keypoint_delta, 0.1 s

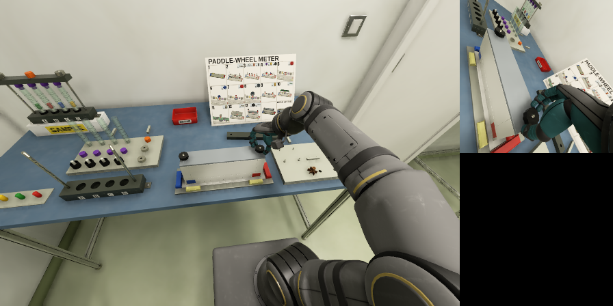R 97 390 387, 0 100 -1, -61 0 79, 35, tips 13 16 104, 21 63 105, 5 64 106. Base. Head -7 47. Camera 529, 0 73 68, 100 0 0

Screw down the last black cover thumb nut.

R500500501525500527478500475t500500500i500500500m500500500 B500500500
